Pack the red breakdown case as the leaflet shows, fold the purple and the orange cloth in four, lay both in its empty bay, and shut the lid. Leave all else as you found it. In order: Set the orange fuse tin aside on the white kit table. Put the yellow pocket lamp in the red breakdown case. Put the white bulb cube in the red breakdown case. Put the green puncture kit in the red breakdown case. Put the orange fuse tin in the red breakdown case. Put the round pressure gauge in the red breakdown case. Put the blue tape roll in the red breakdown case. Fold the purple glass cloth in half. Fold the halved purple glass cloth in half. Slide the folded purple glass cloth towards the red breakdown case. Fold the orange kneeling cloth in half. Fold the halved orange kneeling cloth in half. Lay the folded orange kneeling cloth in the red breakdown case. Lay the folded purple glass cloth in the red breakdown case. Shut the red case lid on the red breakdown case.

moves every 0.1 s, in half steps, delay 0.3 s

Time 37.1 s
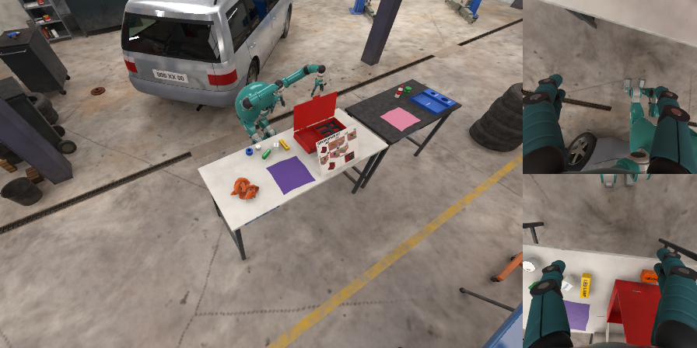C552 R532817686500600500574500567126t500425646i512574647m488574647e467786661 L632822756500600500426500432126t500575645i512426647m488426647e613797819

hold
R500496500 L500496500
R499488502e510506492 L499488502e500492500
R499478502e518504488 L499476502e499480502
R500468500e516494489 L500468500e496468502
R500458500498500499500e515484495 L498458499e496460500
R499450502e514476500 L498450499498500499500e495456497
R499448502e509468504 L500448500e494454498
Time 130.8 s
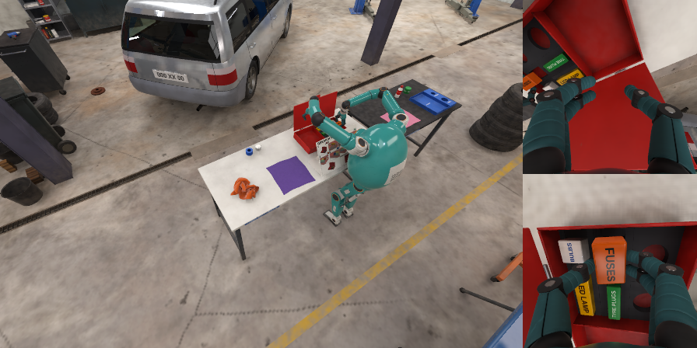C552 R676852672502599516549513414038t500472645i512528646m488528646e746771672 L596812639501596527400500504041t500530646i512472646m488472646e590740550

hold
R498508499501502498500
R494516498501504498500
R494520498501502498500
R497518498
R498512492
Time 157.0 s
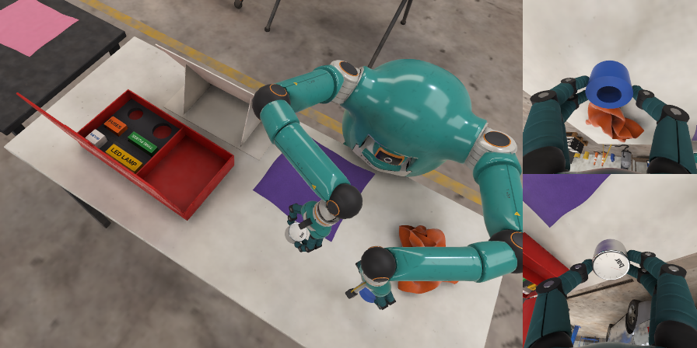C562 R539713321473596503544515412043t500470645i512531646m488530646e518662384 L593736290528596495455517588056t500537645i512465647m488465646e650676300

R501470502498500501500e494508494 L500470500498500501500e501490502
R503454501e498496497 L500454500e501474506
R503442501498500501500e504486495 L500442500498500501500e500464509
R501446502e507486496 L501446502498500501500e500466512
R500448500498500501500e510476501 L500450500e499460514
R501450502e512466505 L500450500e499454519
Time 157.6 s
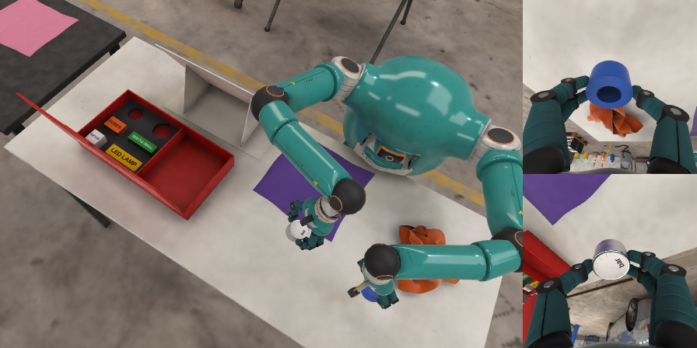C562 R539707321473596502544515411043t500470645i512531646m488530646e517662384 L592729290527596495455518588056t500537645i512465647m488465646e650673301

R501452502e515466505 L501452502e498454522
R501452502e519466505 L501454502498500501500e498452524
R500458500e522468506 L500458500e495454528
R500462500e525474507 L498462501500500500500e491458533
R499478498e527484507 L498480501502500499500e489470536
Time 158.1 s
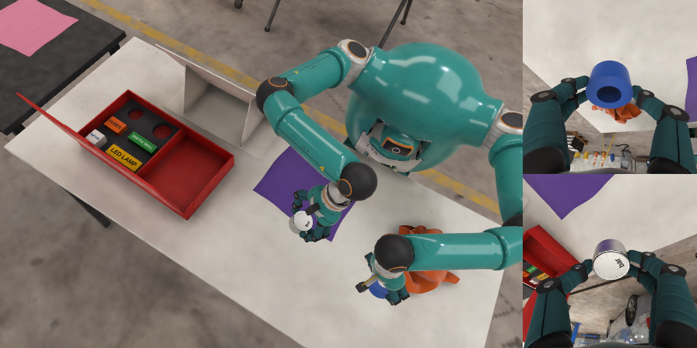C562 R539692321472596501544514411043t500470645i512531646m488530646e520655384 L593715290527596494455518587056t500537645i512465647m488465646e650661305

R498498497502500499500e528498505 L500498500503500498500e486484536
R498512497503500498500e517514497 L500512500503500498500
R499514498 L500514500
hold
hold
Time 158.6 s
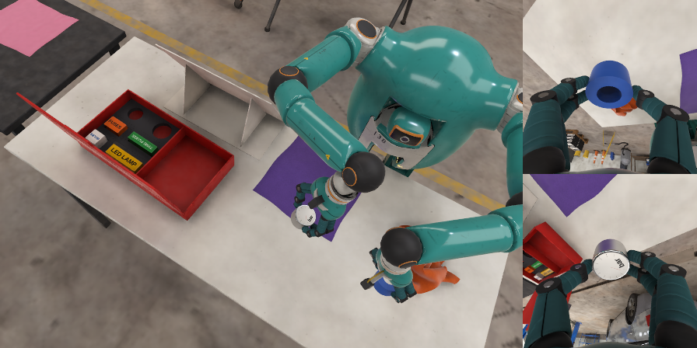C562 R539684321472596502544514411043t500470645i512531646m488530646e527649386 L592707290527596494455518587056t500537645i512465647m488465646e648651314

hold
hold
B500498500
B500497500
B500495500
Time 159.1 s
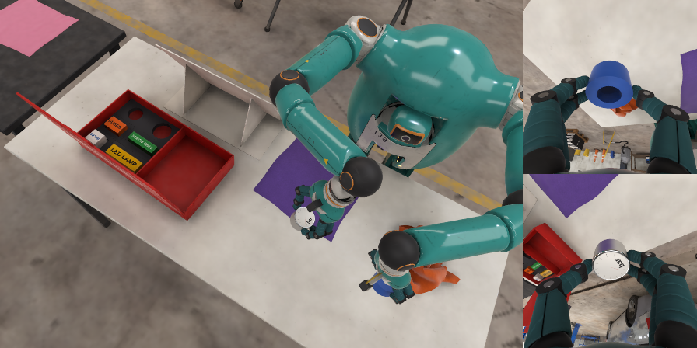C562 R539686321473596503544515412043t500470645i512531646m488530646e527651386 L593709290528596495455517588056t500537645i512465647m488465646e647653314

B500493500
B499490500
B499489500
R498498501 B500487500
B500485500
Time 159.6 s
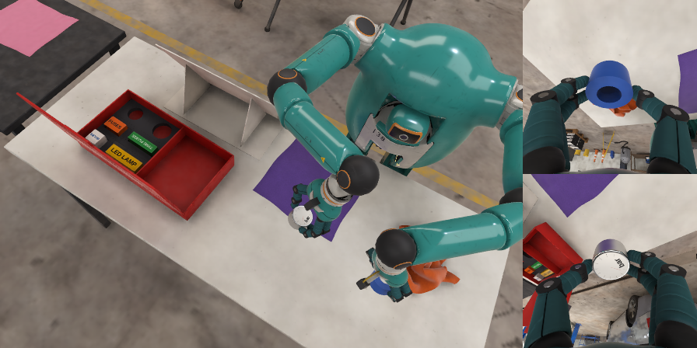C562 R537686322473596503544515412043t500470645i512531646m488530646e526651387 L591709291528596495455517588056t500537645i512465647m488465646e645653315

B499483501
B499482501
B499480500
B499478500
B499477500
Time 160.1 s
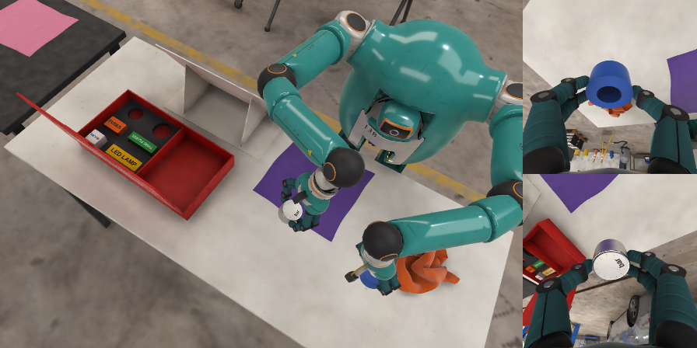C562 R531686326473596503544515412043t500470645i512531646m488530646e519651391 L585709295528596495455517588056t500537645i512465647m488465646e639653320

B500475500
B499473500
B499472501
B499471501
L500498500 B499469500
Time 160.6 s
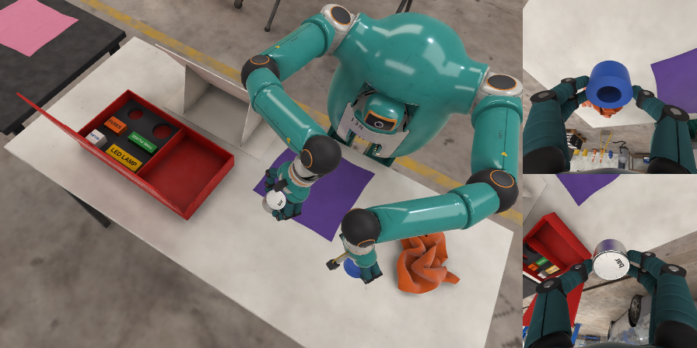C562 R521686332473596503544515412043t500470645i512531646m488530646e509651397 L575708301528596495455517588056t500537645i512465647m488465646e629653326

B499468500
B499467500
B499466501
B499464501
B498464500
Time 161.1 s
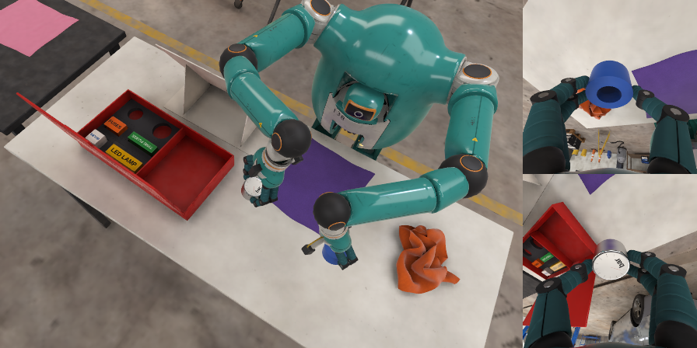C562 R507686341473596503544515412043t500470645i512531646m488530646e496651406 L561708310528596495455517587056t500537645i512465647m488465646e616653335

B498463500
B499462501
B499461501
B499461500
B498460500
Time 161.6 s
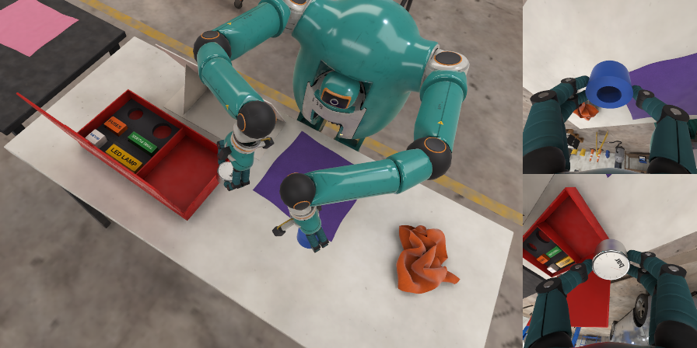C562 R491686351473596503545515412043t500470645i512531646m488530646e479651416 L545708320528596495455517587056t500537645i512465647m488465646e599653345

B498460501
B498459501
B499459500
B499459500
B499459501
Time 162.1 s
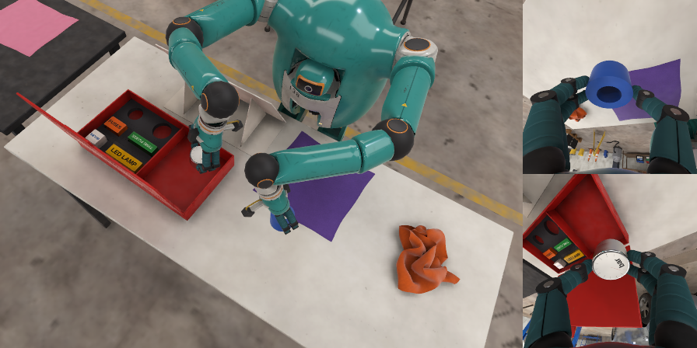C562 R473686362473596503545515412043t500470645i512531646m488530646e461651427 L527708331528596495454517587056t500537645i512465647m488465646e581652356

Ri500487498m500487497 B498459501
B498459500
B499459500
B499460501
B499460501
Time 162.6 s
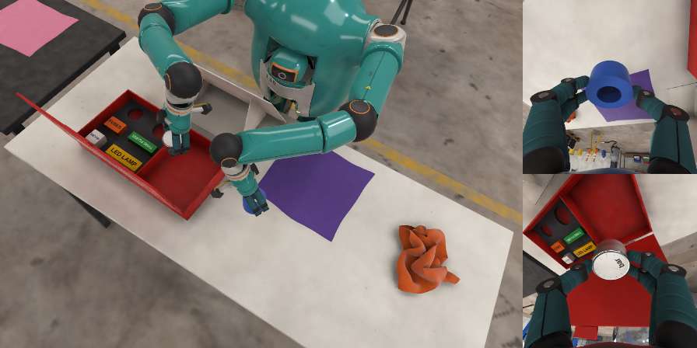C562 R454686374473596503545515412043t500470645i512531646m488530646e442651438 L508708343528596496454517587056t500537645i512465647m488465646e563652368

B498461500
B498461500
B499462501
B499463501
B499464500
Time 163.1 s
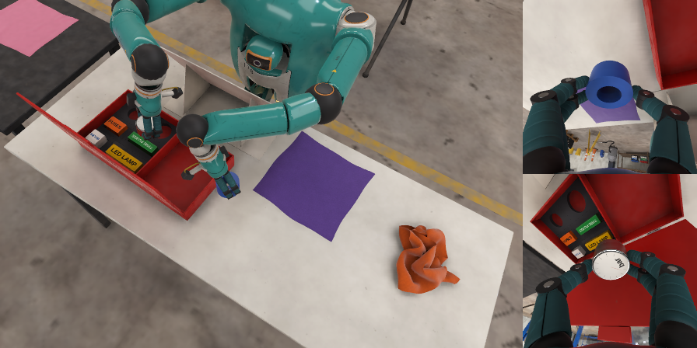C562 R436686385473596503545515412043t500470645i512531647m488530646e424651450 L490708354528596496454517587056t500537645i512465647m488465646e544652380

B499464500
B499465500
B498466501
B498468501
B499470500
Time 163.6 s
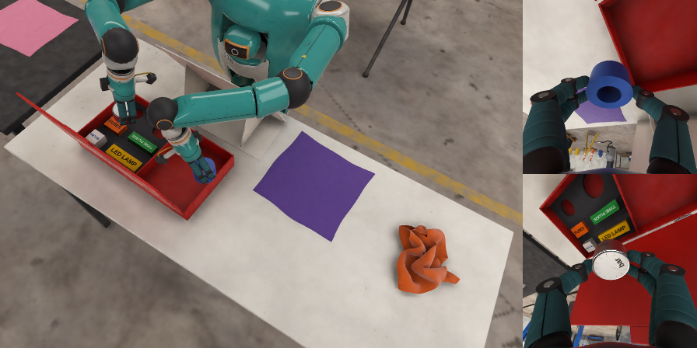C562 R419686395473596503545515412043t500470645i512531647m488529646e407651460 L473708365528596496454517587056t500537645i512465647m488465646e527652390

B499471500
B499472500
B499473501
B499474500
B499476500
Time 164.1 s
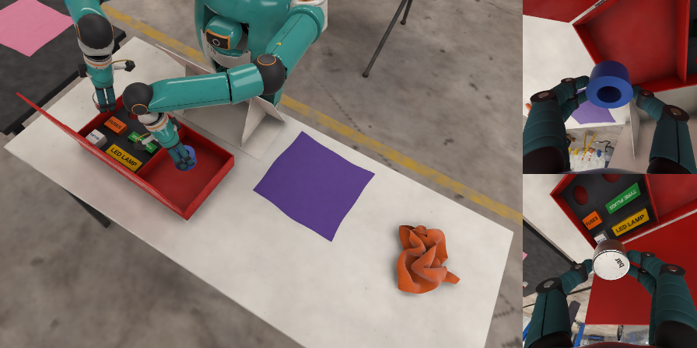C562 R404686404473596503545515412043t500470645i512531647m488529646e392651469 L459708374528596496454517587056t500537645i512465647m488465646e513652400

B499478500
B500480501
B500481501
B499483500
B499485500
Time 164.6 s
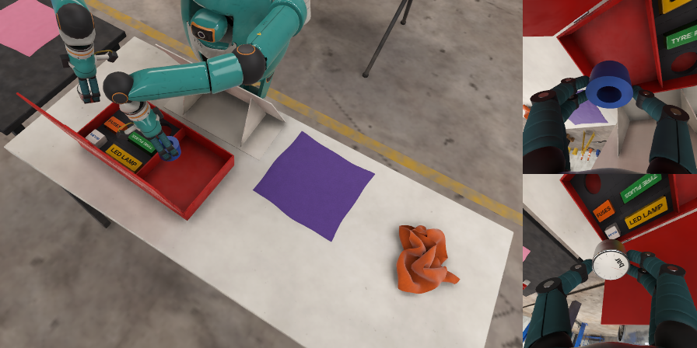C562 R393686412473596503545515412043t500470645i512531647m488529646e381651476 L447708381528596496454518587056t500537645i512465647m488465646e501652407

B500487500
B500489500
B500490500
B499492500
B499494500
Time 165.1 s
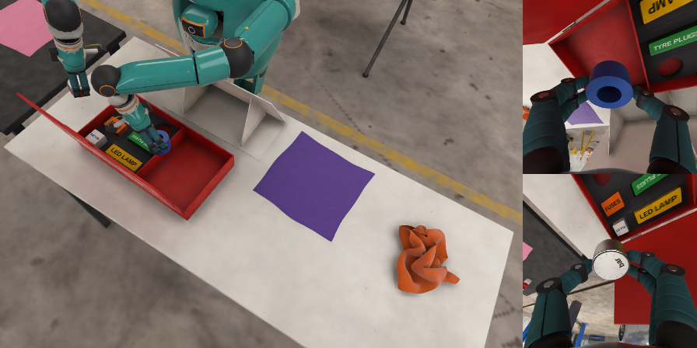C562 R385686416473596503546515412043t500470645i512531647m488529646e373651481 L440708386528596496454518587056t500537645i512465647m488465646e494652411

B500496500
hold
hold
hold
hold
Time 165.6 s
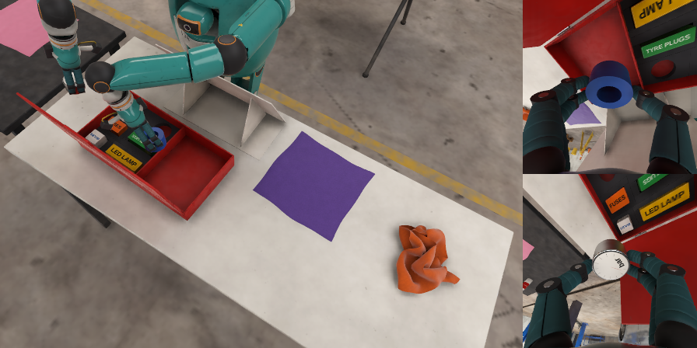C562 R382686418473596503546515412043t500470645i512531647m488529646e370651483 L436708388528596496454518587056t500537645i512465647m488465646e491652413

hold
hold
hold
hold
Le499488503
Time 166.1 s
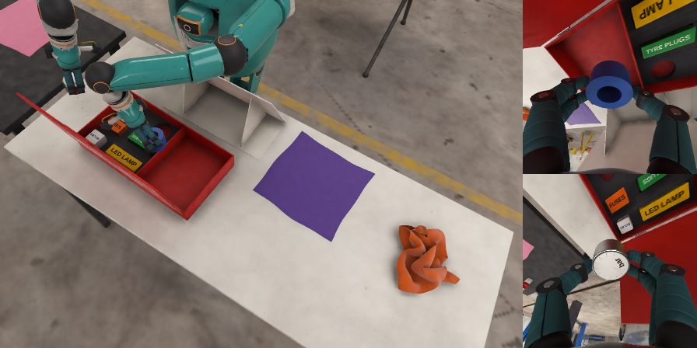C562 R382686418473596503546515412043t500470645i512531647m488529646e370651483 L436708388528596496454517587056t500537645i512465647m488465646e491652413

Le497472506
Le496464509
Le493462511
Le492462514
L498498501e490464515
Le488466516
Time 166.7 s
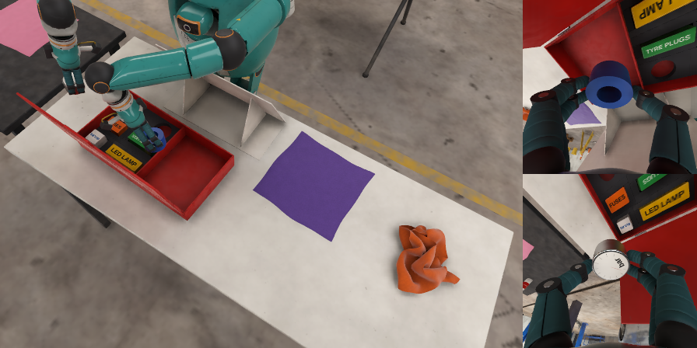C562 R382686418473596503546515412043t500470645i512531647m488529646e370651483 L436708388528596496454517587056t500537645i512465647m488465646e490648415

Le487468517
Le486466520
Le488474519
hold
hold
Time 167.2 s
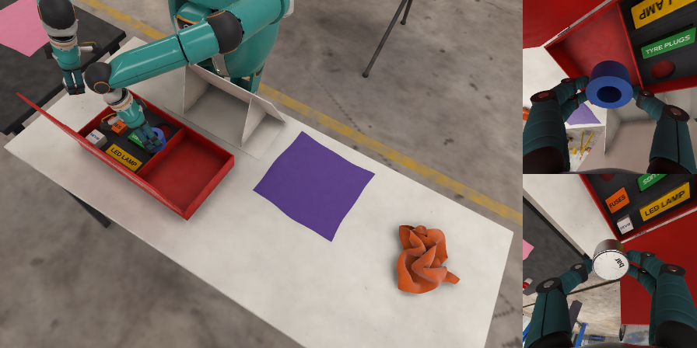C562 R382686418473596503546515412043t500470645i512531647m488529646e370651483 L436708388528596496454517587056t500537645i512465647m488465646e487638419

hold
hold
hold
R482486517497500483500e474488527 L497512523
R464476534496502468500e450476554 L493526548
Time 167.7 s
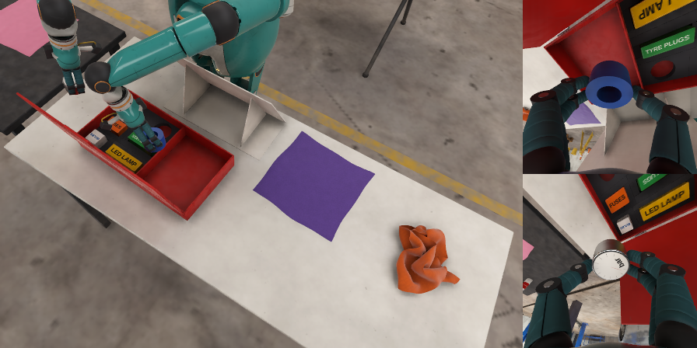C562 R382686418473596503546515412043t500470645i512531647m488529646e370651483 L436708388528596496454517587056t500537645i512465647m488465646e485635421

R458472540495502464500e447474560 L486536572
R465476536496502468500e458482552 L484544590500502500500
R480484521497502479500e477492532 L487552597
Rt500515496i500486496m500487496 L486548593500502500500
L489554585
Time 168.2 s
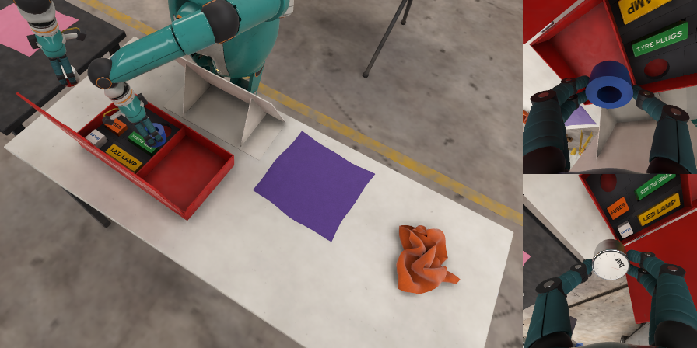C562 R376682423491600501547505412043t500470645i512531647m488529646e362647491 L434713397528596496454517587056t500537645i512465647m488465646e485634421

L491554572
L492550546
L495550524e478522506
L499546505t500483498i500515497
L500538500
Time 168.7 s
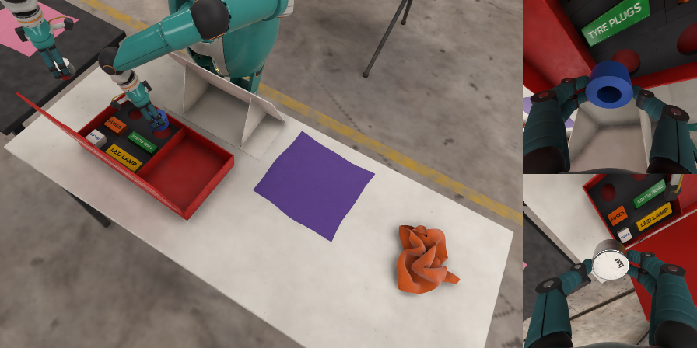C562 R374680426500600500546500411043t500469645i512530646m488529646e359646495 L430728420528596495455518588056t500537645i512465647m488465646e479636425

L501522497
L500510500
hold
hold
hold
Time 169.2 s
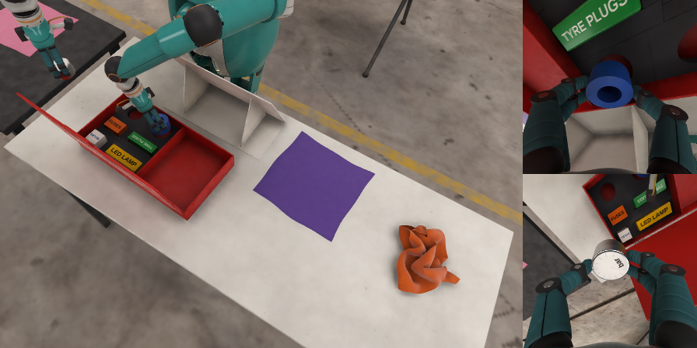C562 R374680426500600500546500411043t500469645i512530646m488529646e358646495 L430738423528596495455517588056t500538646i512465647m488465646e475641425

L501510502
L499518503498500501500
L499522503
L498518501
L499512505
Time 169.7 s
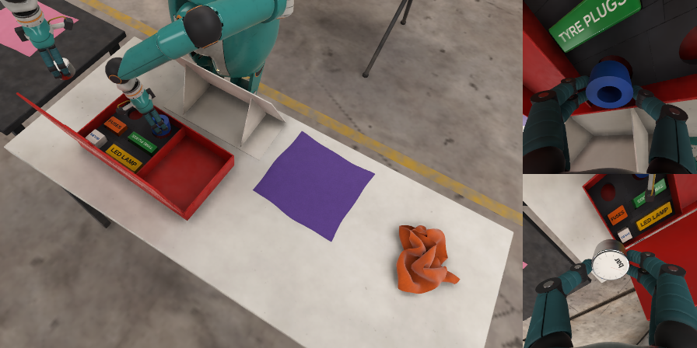C562 R374680426500600500546500411043t500469645i512530646m488529646e358646495 L430740423528596495455517588056t500538646i512465646m488465646e475642425

L499504510
L498502508503500501500
L499504503505500501500
L501508497515500503500
L502512492524500505500
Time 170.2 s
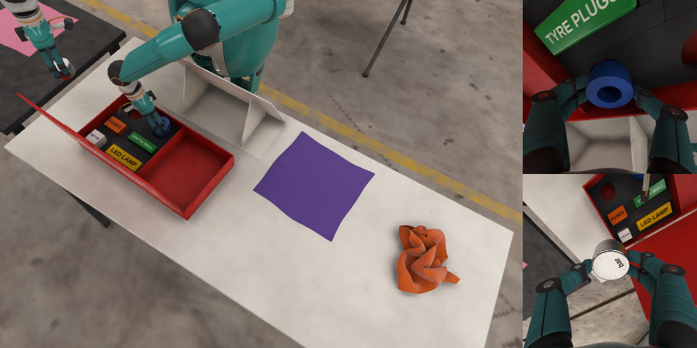C562 R374680426500600500546500411043t500469645i512530646m488529646e358646495 L429744425528596495455518588056t500537646i512465646m488465646e474644425

L501514490523500503500
L501512490517500502500
L501506493510500501500
L501502497
hold
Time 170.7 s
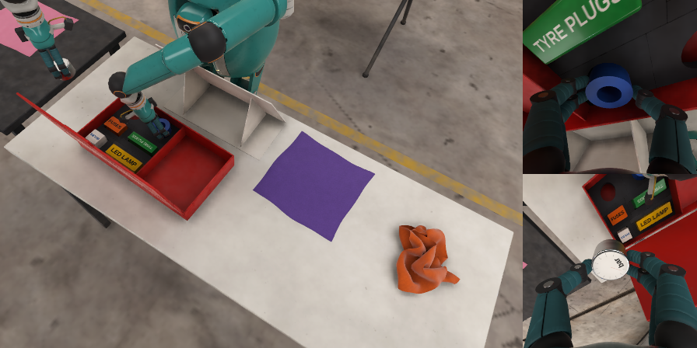C562 R374680426500600500546500411043t500469645i512530646m488529646e358646495 L430747423525596509455503589056t500537646i512464646m488464646e477650421

hold
Lt500491499i500507499m500507499
Lt500499500i500500501m500500501
Lt500501500i500498500m500498500
Lt500502500i500497500m500497500
Lt500503500i500495500m500496500
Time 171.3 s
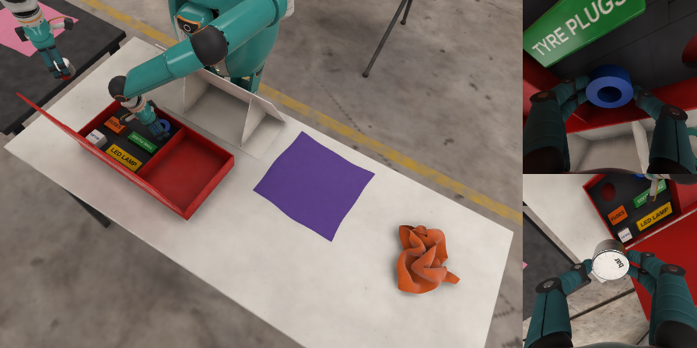C562 R374680426500600500546500411043t500469645i512530646m488529646e358646495 L430747423525596512455501589056t500538646i512465646m488465646e478652420

Lt500507500i500491501m500493500
Lt500507499i500490501
Lt500504499i500489501
Rt500516496i500487497m500489497 Li500490500
Lt500499500i500492500
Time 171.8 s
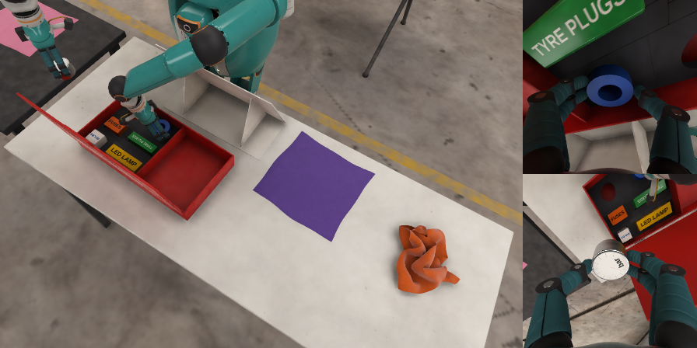C562 R374680426500600500546500411043t500469645i512530646m488529646e359646495 L429747423525596512455501589066t500544646i512461646m488459647e478652420

hold
hold
R509512504501500502500e499496505 L502490499
R524536509501500506500e494496510 L500466500
R542562517501500511500e490508510 L503442498i500502500
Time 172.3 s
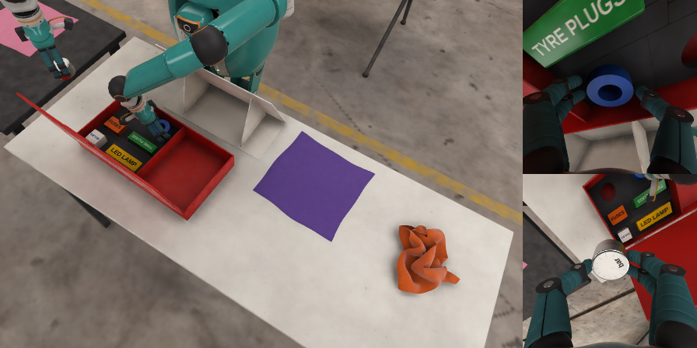C562 R374680426500600500546500411043t500469645i512530646m488529646e359646495 L429747423525596512455501589074t500546646i512453646m488456647e478652420

R556584526503500514500e490526503 L514432497499500503500i500504500
R564596528502500515500e496536493 L539436484496500509500i500505500
R567598529502500515500e504536486 L571446471491500517500
R570600529503500517500 L596458462488500523500
R570602529503500517500 L603462459489500525500e640434482
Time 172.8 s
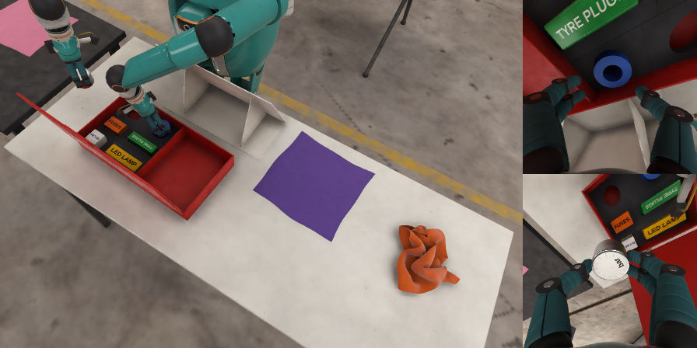C562 R384695431491600501546505411043t500469645i512530646m488529646e357648497 L432735422523597511455500589074t500546646i512453646m488456647e482644420

R564596528502500515500 L590468467491500521500e624456491
R553588525502500512500 L565476477493500516500e596474498
R537578516503500510500 L540486486494500510500e559484503
R518566508 L517494493e524494502
R506556503
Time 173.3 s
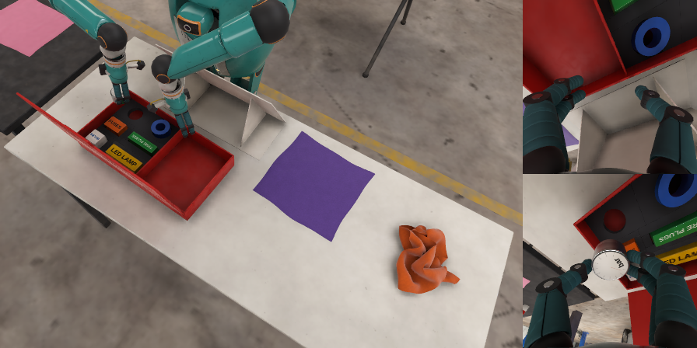C562 R401722439476597503544513411043t500469645i512530646m488529646e360659490 L455724414503600501455500589073t500546646i512455647m488456647e514627415

R501550502
R500536500
R500518500
R500506500
hold
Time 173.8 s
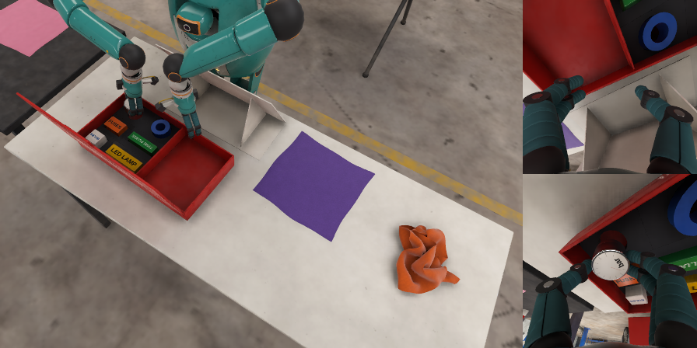C562 R405739441473596504544516412043t500469645i512530646m488529646e364669486 L458723412500600500455500589073t500546646i512455647m488456647e522625415

hold
hold
R499506503
R499514505501500497500
R498518504
R500516500502500499500
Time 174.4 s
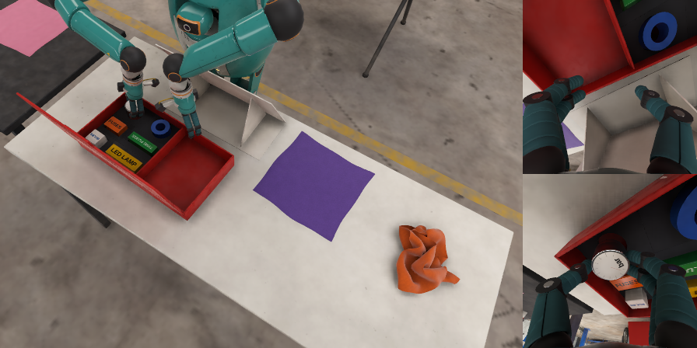C562 R405740440473596504544516412043t500469645i512530646m488529646e364670486 L458723412500600500455500589073t500546646i512455647m488456647e522625415

R505510497
R509504492
R506502494499500498500
R502504499495500496500
R497508502490500487500
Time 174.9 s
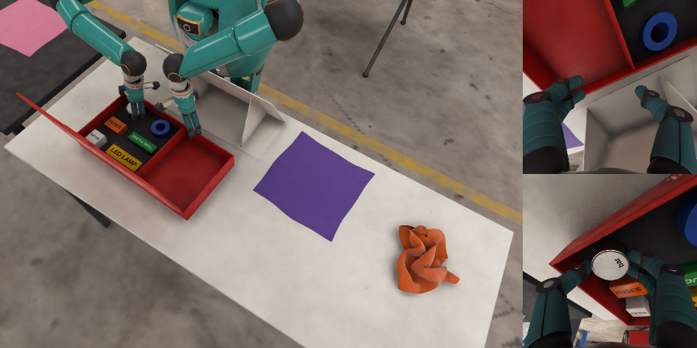C562 R405744441474596505544516412043t500469645i512530646m488529646e364673486 L458723412500600500455500589073t500546646i512455647m488456647e522625415

R493510504486500480500
R494512506487500482500
R494512506489500485500
R495506503
R497502502
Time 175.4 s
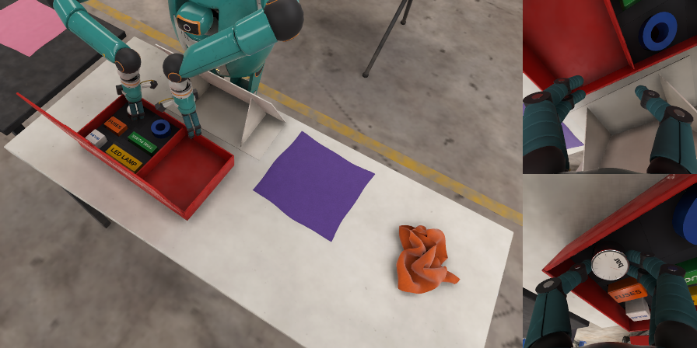C562 R405746441484599498545506411043t500469645i512530646m488529646e360675491 L458723412500600500455500589073t500546646i512455647m488456647e522625415

hold
hold
Rt500509498i500493499m500495499 L496500493500512500500t500492500i500509500m500508500
Rt500499500i500499500m500499500 L492500486500526500500t500489500i500512500m500512500
Rt500498500i500501500m500501500 L487500477500538500500t500489500i500512500m500512500
R500498500t500497500i500503500m500503500 L482500473500548500500t500488500i500512500m500512500
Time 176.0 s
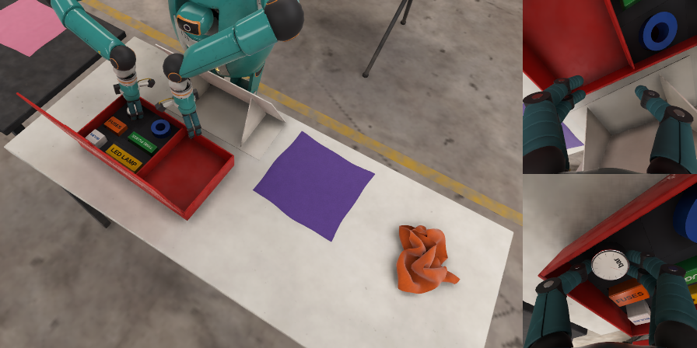C562 R404747441489599495545500411043t500469645i512530646m488529646e357676495 L458723412500600500455500589073t500546646i512455647m488456647e522625415

R500478500t500497500i500504500m500504500 L481500471500552500500t500498500i500501500m500501500
R499454498t500494500i500508500m500508500 L483500470500552500500t500493498i500505499m500506499
R495436496500502500500i500506500 L483500470500552500500t500495500i500505500m500505500e488514495
R484434493501510497500m500505501 L484500472500550500500t500495500i500505500e486512496
R460446479501530495500 L487500477500540500500i500504500
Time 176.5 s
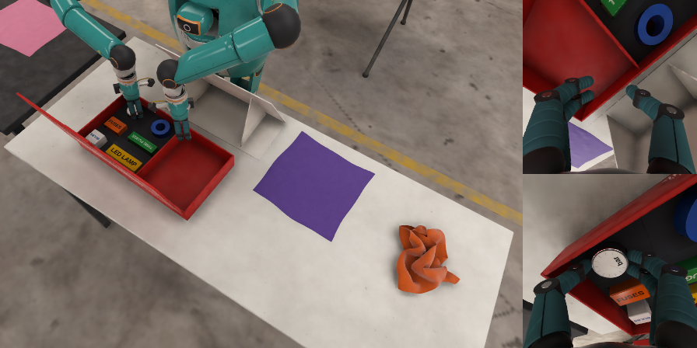C562 R404745442488599495545501411049t500466646i512533646m488532646e357675495 L455723406500600500490500600044t500531646i512470647m488470647e520630413

R438464468502548492500 L491502484500528500500t500494499i500504499m500505499
R428470463502556492500e492482509 L495500491500516500500t500499500i500501500m500501500
R423472461502558492500
R423474461500558491500 Lm500498500
R426474464498556492500
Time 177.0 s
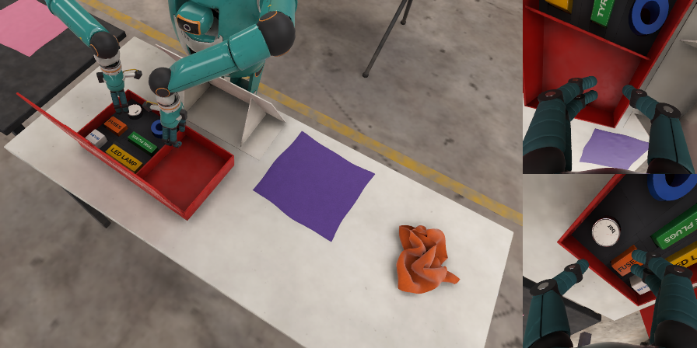C562 R396731437491600498526500403061t500460646i512538646m488538647e355668497 L452723400500600500529500596034t500526645i512474646m488475647e518634412

R439478470497546495500 Lm500499500
R457484476498532497500
R477492488499516498500 L500500500
hold
hold
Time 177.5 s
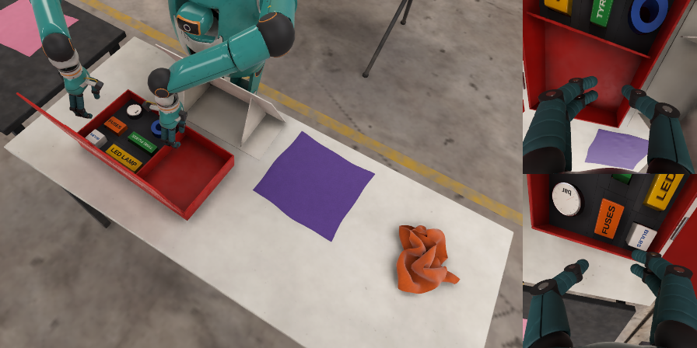C562 R377724427499600501475500403061t500460646i512538646m488538647e354665498 L451723399500600500532500595034t500526645i512475646m488475646e518634412

hold
Re498486501
Re500470500
Re503460501
Re504456500
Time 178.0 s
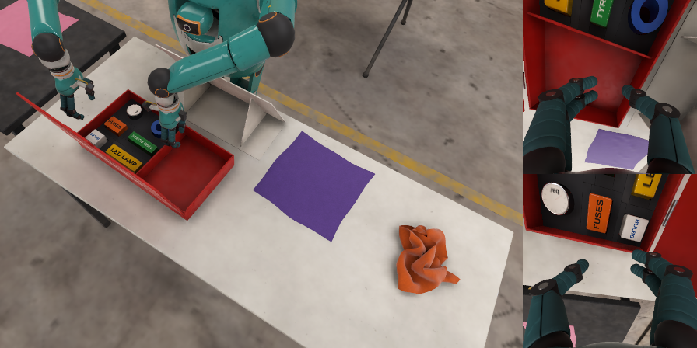C562 R374723426500600500469500405061t500460646i512538646m488538647e354665498 L451723399500600500532500595034t500526645i512475646m488475647e518634412

Re508456498
Re508458498
Re511456499
Re510466497 L500502500
hold
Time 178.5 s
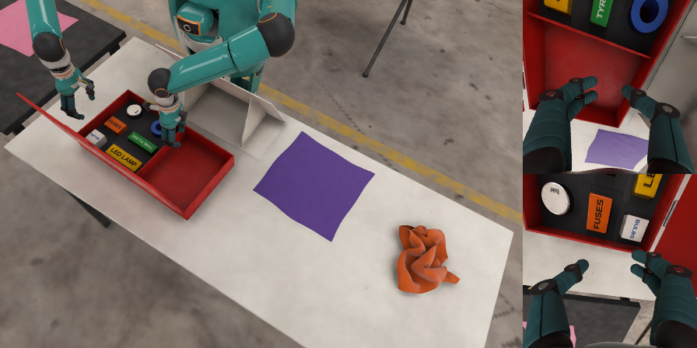C562 R374723426500600500469500405061t500460646i512538646m488538647e355655497 L451723399501600500532500595034t500526645i512475646m488475647e518634412

hold
hold
hold
hold
B500501500
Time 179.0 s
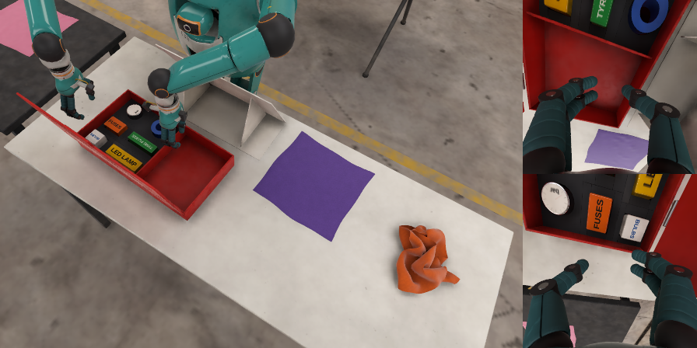C562 R374723426500600500469500405061t500460646i512538646m488538647e357648497 L451723399500600500532500595034t500526645i512475646m488475647e518634411

B499503499
B498505499
B498507499
B498509499
B498511498
B497512497
B496514497
